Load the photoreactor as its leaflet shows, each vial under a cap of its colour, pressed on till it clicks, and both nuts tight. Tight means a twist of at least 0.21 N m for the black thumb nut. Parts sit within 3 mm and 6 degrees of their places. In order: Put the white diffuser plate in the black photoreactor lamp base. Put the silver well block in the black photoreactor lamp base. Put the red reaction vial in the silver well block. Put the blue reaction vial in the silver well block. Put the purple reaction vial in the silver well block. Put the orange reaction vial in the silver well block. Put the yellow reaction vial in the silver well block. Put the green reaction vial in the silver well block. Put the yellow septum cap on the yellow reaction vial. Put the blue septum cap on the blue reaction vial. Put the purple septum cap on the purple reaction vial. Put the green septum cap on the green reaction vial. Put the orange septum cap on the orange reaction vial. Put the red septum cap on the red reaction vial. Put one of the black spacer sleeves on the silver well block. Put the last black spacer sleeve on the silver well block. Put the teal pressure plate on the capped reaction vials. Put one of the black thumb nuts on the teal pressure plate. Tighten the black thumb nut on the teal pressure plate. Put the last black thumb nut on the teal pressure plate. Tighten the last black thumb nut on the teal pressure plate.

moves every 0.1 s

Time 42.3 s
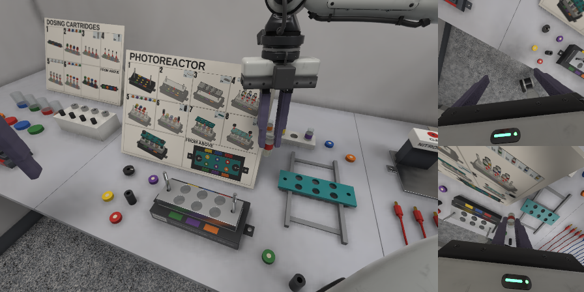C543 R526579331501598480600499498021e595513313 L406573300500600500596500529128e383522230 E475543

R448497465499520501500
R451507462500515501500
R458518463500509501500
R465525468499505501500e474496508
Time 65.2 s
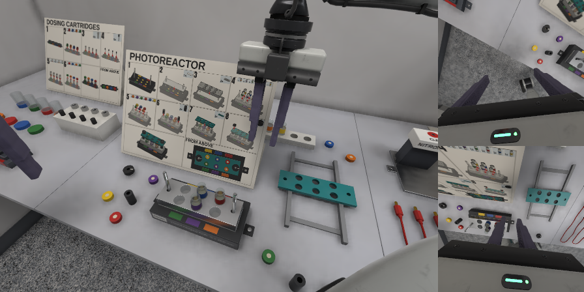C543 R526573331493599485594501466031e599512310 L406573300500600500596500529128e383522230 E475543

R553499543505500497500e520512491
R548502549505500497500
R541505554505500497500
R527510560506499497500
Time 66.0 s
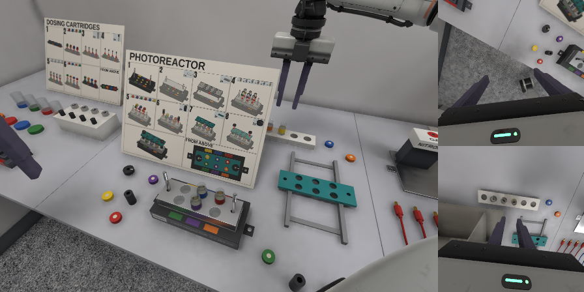C543 R547582377499600497594500466031e590518317 L406573300500600500596500529128e383522230 E475543

R486544532504500499500e472515517
R491539518
R495527508
R497513503
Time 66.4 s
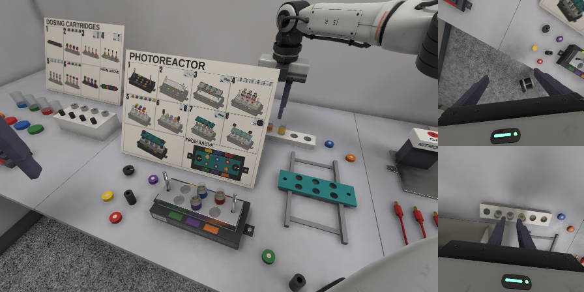C543 R543598386500600499594500466031e582524322 L406573300500600500596500529128e383522230 E475543

hold
hold
hold
R500501500
hold
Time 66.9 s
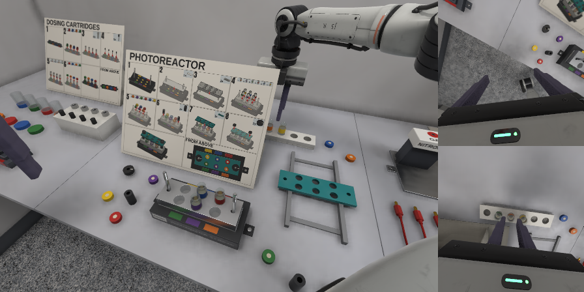C543 R543599386500600500594500466031e582524322 L406573300500600500596500529128e383522230 E475543

hold
R500500500
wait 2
R500511500
R500522500500500499500
R500524500
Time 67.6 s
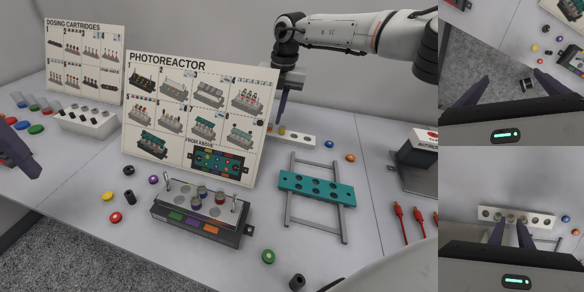C543 R543604386500600500594500466031e582526323 L406573300500600500596500529128e383522230 E475543

R499517500
R500509500
hold
hold
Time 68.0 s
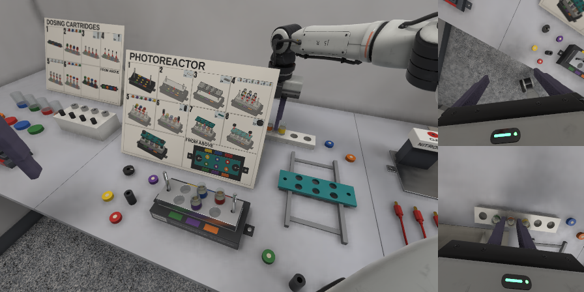C543 R543608386501600500594499466031e581528323 L406573300500600500596500529128e383522230 E475543

hold
R500500500500500500469
hold
hold
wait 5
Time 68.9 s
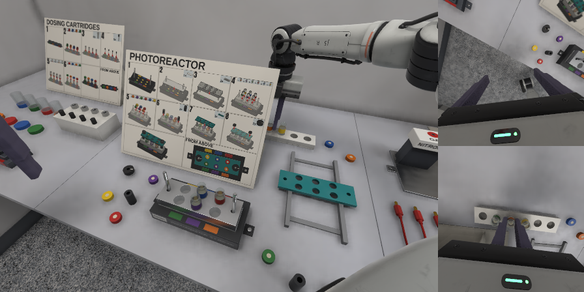C543 R543608386501600500594499466021e582528323 L406573300500600500596500529128e383522230 E475543

R500488500
R500474499
R502460496
R507452490499501500500
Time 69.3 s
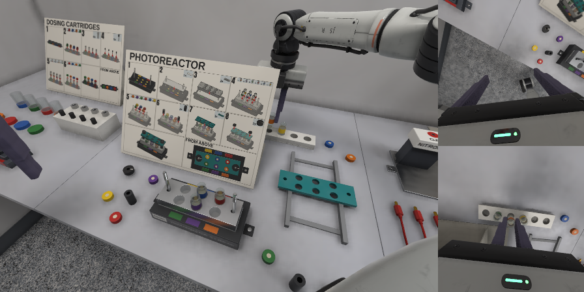C543 R543598386501600500594500466021e583524322 L406573300500600500596500529128e383522230 E475543

R513449478499502500500
R517452465499503500500
R513460453499504500500e538484474
R505468444499505500500
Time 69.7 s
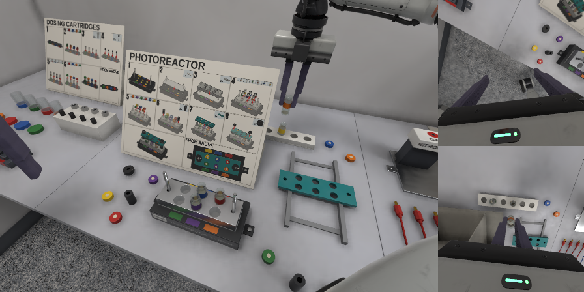C543 R549578372500600501593500462021e596516313 L406573300500600500596500529128e383522230 E475543

R492476440499506500500
R479482441498506500500
R466490445498505499500
R458496448498505499500e490485500
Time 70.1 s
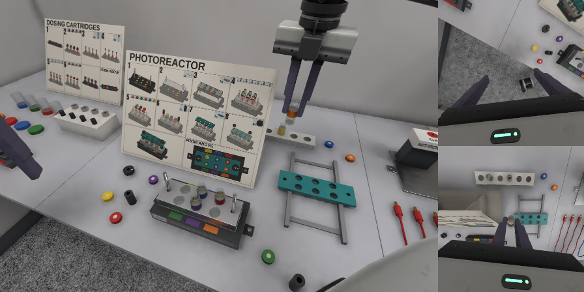C543 R541570347501600501589500455021e604514307 L406574300500600500596500529128e383522230 E475543

R452502452499505500500e481481504
R449506455499504501500e474482508
R448509456498504501500e468482510
R448511456499504501500e463481509
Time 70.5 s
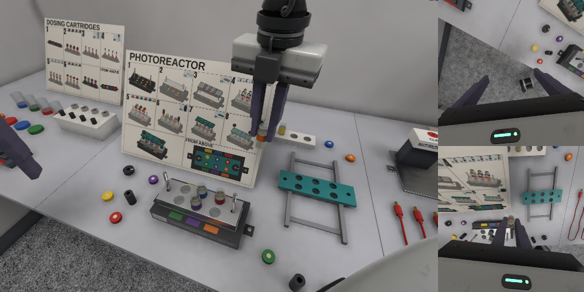C543 R521571327501600501586499449021e593505310 L406573300500600500596500529128e383522230 E475543

R451514454499504501500e460482508
R455519454499504501500e459485507
R466530462499503501500e465493508
R478539472499502501500e473502509
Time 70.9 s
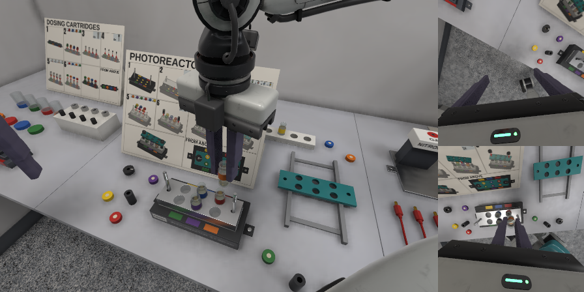C543 R503580309502600501583499444021e576499313 L406573300500600500596500529128e383522231 E475543

R489535485e484507509
R496525494499501501500e492507506
R499513498
hold
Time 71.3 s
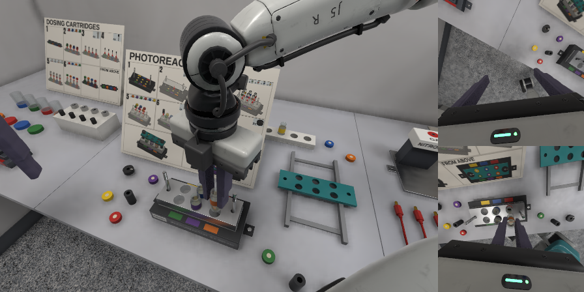C543 R500590304501600500582500443021e571501315 L406573300500600500596500529128e383522230 E475543

hold
hold
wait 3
R499505499
R498510499
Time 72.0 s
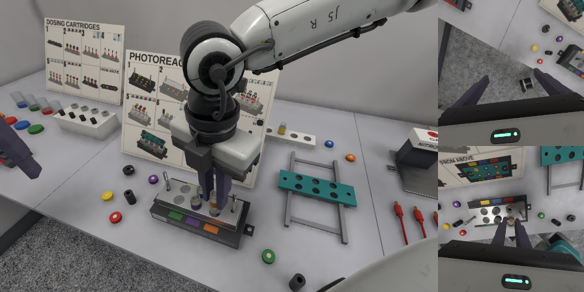C543 R500592304501600500582499443021e570501315 L406573300500600500596500529128e383522230 E475543

R499510499
R500508500
R500510500
R500513500
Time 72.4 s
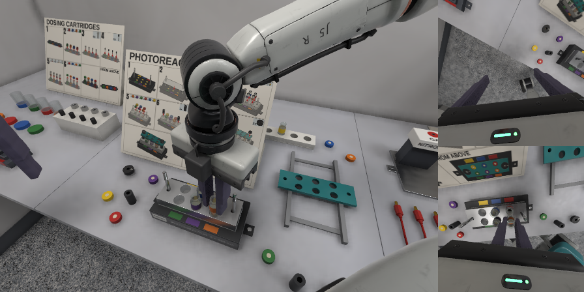C543 R500597304501600500582499443021e569503316 L406573300500600500596500529128e383522230 E475543

R500512500
R500508500
R500504500
hold
hold
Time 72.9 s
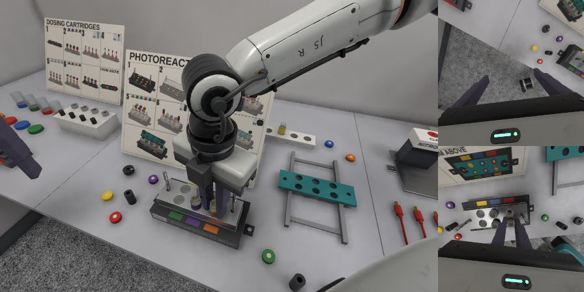C543 R500599304501600500582500443021e568504317 L406573300500600500596500529128e383522230 E475543

R500500500500500500514
R500500500500500500510
hold
hold
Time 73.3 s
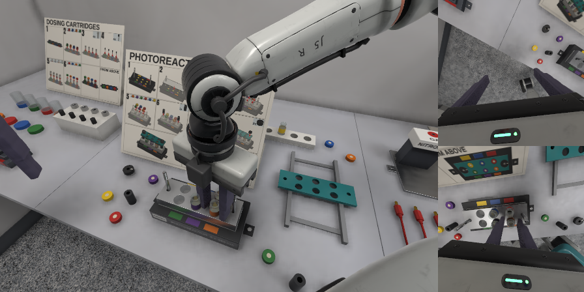C543 R500599304501600500582500443035e568504317 L406573300500600500596500529128e383522230 E475543

hold
hold
hold
hold
R500489500
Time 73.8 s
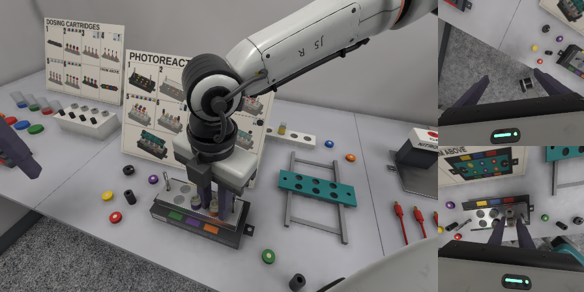C543 R500599304501600500582499443031e568504317 L406573300500600500596500529128e383522230 E475543

R500477500
R501468502
R504464505499500500500
R516462515498499501500
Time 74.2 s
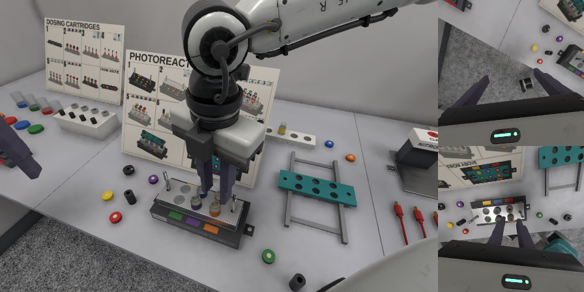C543 R501585306500600499582500443031e573501314 L406573300500600500596500529128e383522230 E475543

R530464527497499502500
R540474534497499502500e547512490
R545483538497498501500e544516489
R547488539497498501500e540520489
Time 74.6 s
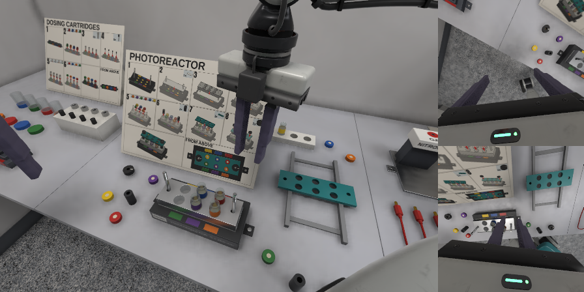C543 R518574321496600494584500445031e592505310 L406573300500600500596500529128e383522230 E475543

R548491540498499501500e534521490
R548494542498499501500e526519492
R546497544498499501500e518515494
R543502547497499501500
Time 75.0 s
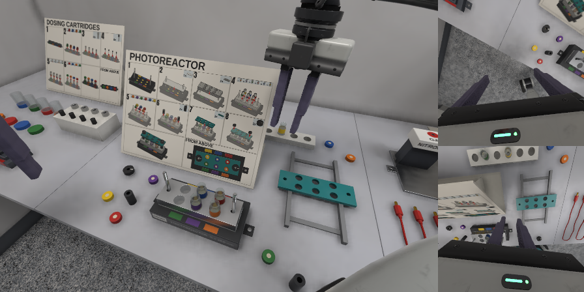C543 R538571340493599490585500447031e605514306 L406573300500600500596500529128e383522230 E475543

R540505549498498501500
R535513551498498500500
R528520552498498500500
R519529552498499501500
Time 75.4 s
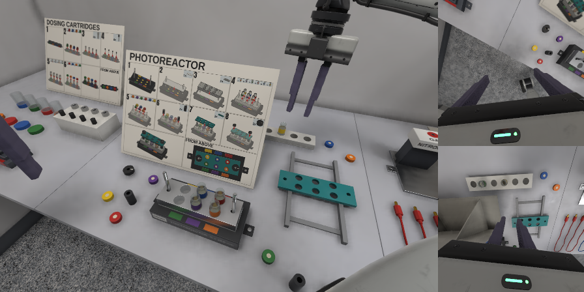C543 R552577362491598484586500449031e603518310 L406573300500600500596500529128e383522230 E475543

R511536551499499501500
R504541547499499500500
R499542540499499500500
R497535527
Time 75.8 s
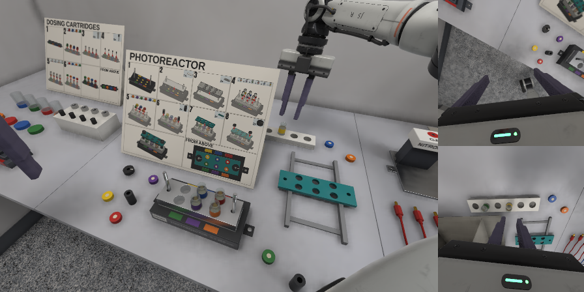C543 R553594379489597480587500450031e587525321 L406573300500600500596500529128e383522230 E475543

R497525515
R498513507
hold
R500501501501499500500
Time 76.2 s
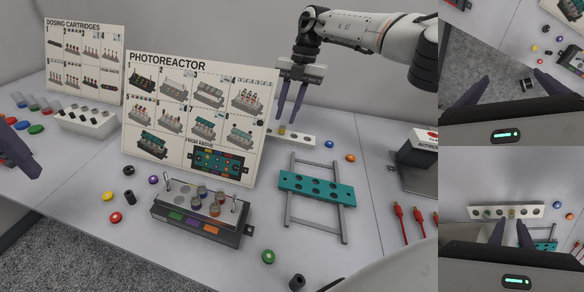C543 R552599382489598482587500450031e583529323 L406573300500600500596500529128e383522230 E475543

hold
hold
hold
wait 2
R500511500
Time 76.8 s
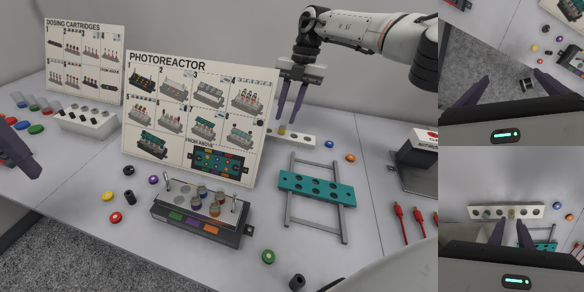C543 R552599382489598482587501451031e583529323 L406573300500600500596500529128e383522230 E475543

R499522500500501499500
R500524501
R500518500
R500509500500500500500
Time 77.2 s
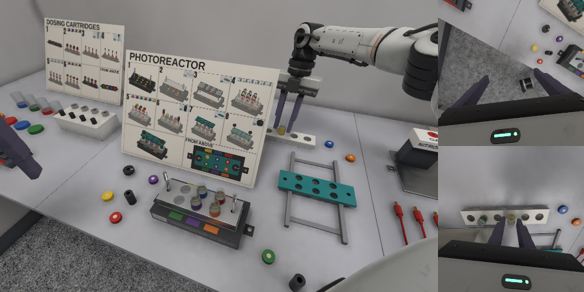C543 R552608382490598482587499450031e583532324 L406573300500600500596500529128e383522230 E475543

R500503500
hold
hold
R500500500500500500469
hold
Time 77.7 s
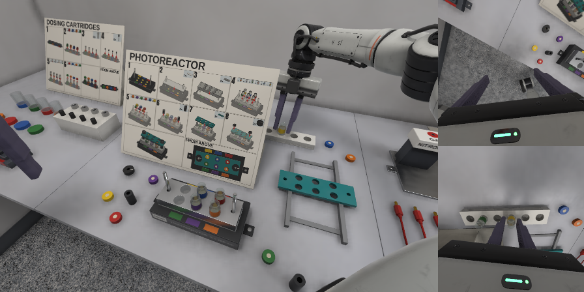C543 R552608382490598482587499450031e582533324 L406573300500600500596500529128e383522230 E475543

hold
hold
hold
hold
R500488500
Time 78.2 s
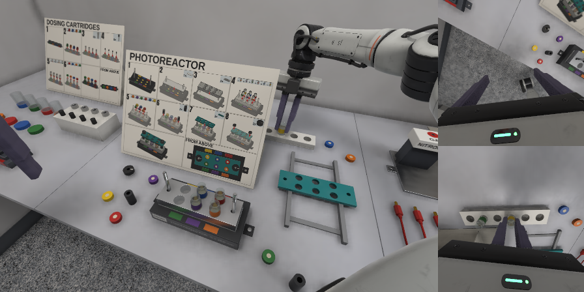C543 R552608382490598482587499450021e582533324 L406573300500600500596500529128e383522230 E475543

R500476499
R500465490e510479493
R499460479
R497456467
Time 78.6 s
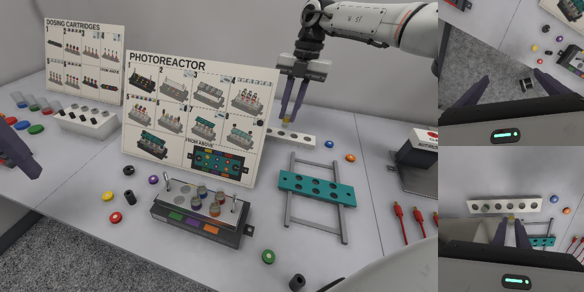C543 R552592376490598483587500450021e588525320 L406573300500600500596500529128e383522230 E475543

R495456459499501500500
R491459453
R487463450
R478469450498499500500
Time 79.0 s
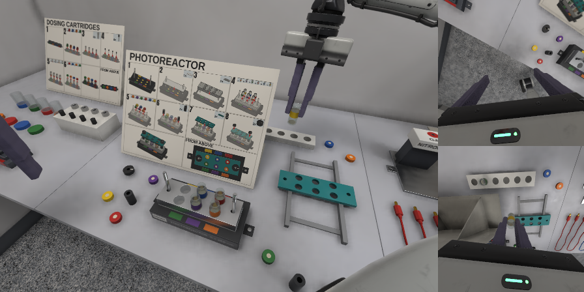C543 R548575356490598483586500449021e601518311 L406573300500600500596500529128e383522230 E475543

R469477451498497501500
R458488456499496501500e494488499
R450497463499496500500e482485506
R443502471499495500500e470485513
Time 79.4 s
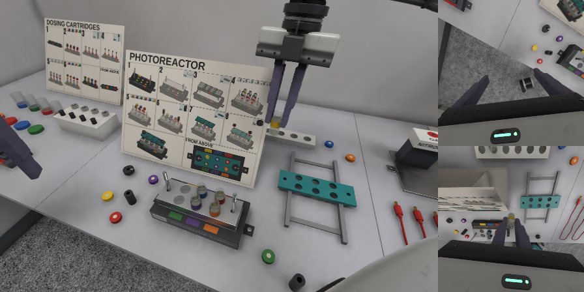C543 R529571338492598482589499455021e600513310 L406573300500600500596500529128e383522231 E475543

R440506477499494501500e462486516
R439508480499494501500e457488516
R439511481499495501500e453491515
R440515480500495501500e453495513
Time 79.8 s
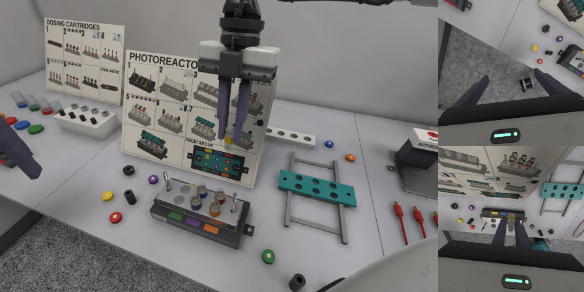C543 R504574329494598481593498462021e581508316 L406573300500600500596500529128e383522230 E475543

R442521478500496501500e454499511
R449528476500497502500e459502509
R459532477
R474529484499499501500
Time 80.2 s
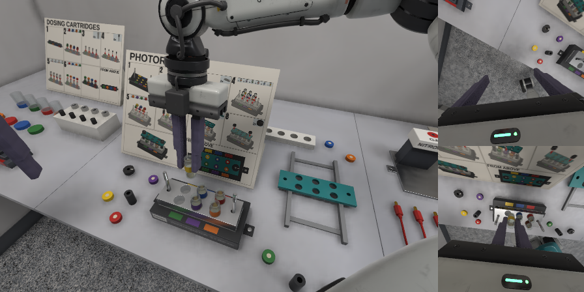C543 R485586319494598481594499466021e563508320 L406573300500600500596500529128e383522230 E475543

R487523492
R495513498500500501500
hold
hold
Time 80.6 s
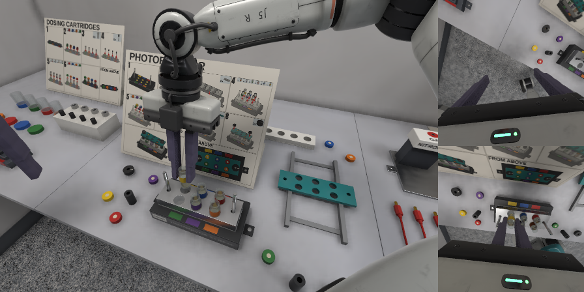C543 R483591318493598480594499466021e560510321 L406573300500600500596500529128e383522230 E475543

hold
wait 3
R498505499
R498509499
R499510500
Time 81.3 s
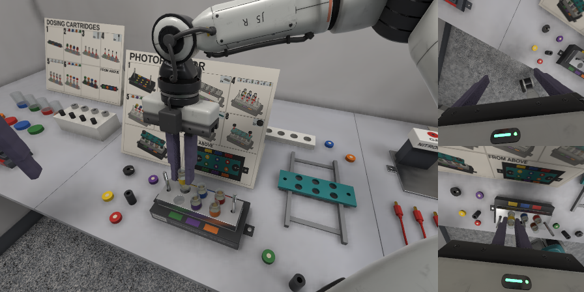C543 R482593318494598480594499466021e559511322 L406573300500600500596500529128e383522230 E475543

R500509500
R500511499
R500513500
R499511500
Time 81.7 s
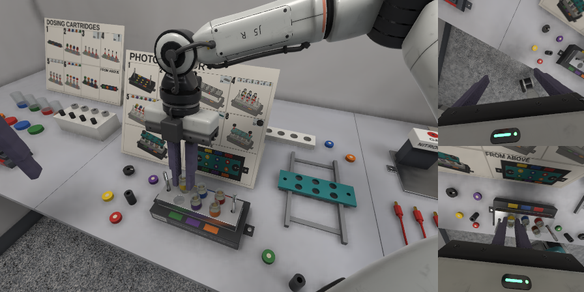C543 R482598318494598480594499466021e559513322 L406573300500600500596500529128e383522230 E475543

R500507500
R500504500
hold
hold
R500500500500500500514
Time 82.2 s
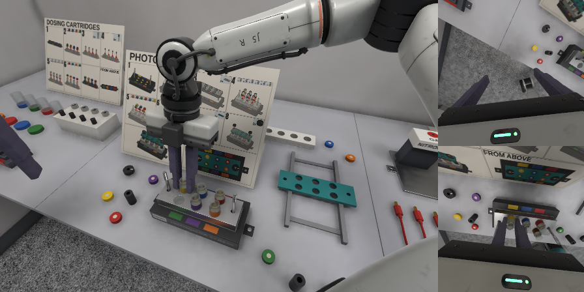C543 R482600318494598480594499466021e558514323 L406573300500600500596500529128e383522230 E475543

R500500500500500500510
hold
hold
hold
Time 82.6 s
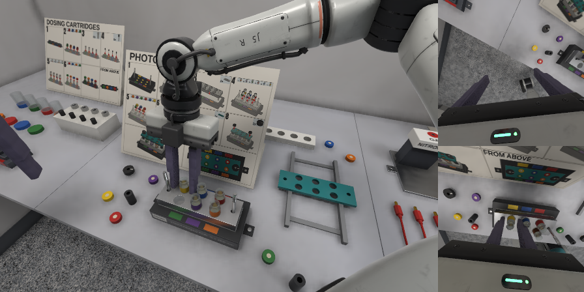C543 R482600318494598480594499466031e558514323 L406573300500600500596500529128e383522230 E475543

hold
hold
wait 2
R500489500
R501477501
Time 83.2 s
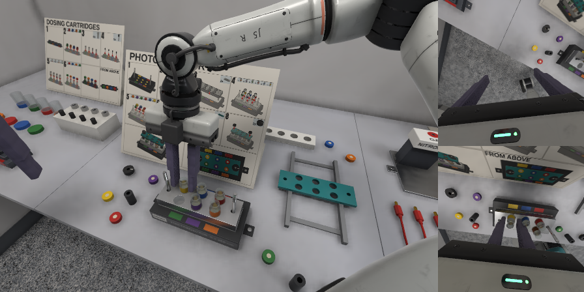C543 R482596318493598480594499466031e559513322 L406573300500600500596500529128e383522230 E475543

R507470503
R517469506
R533470511
R547472516501501499500
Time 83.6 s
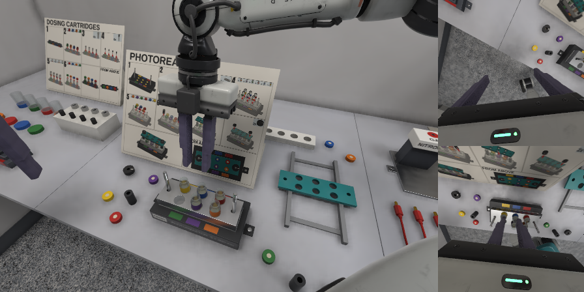C543 R492583322493598481594500466031e568509320 L406573300500600500596500529128e383522230 E475543

R556475519502501499500
R558479519502501499500e548499485
R559483519502500498500e545502483
R560486520503500498500e542507483
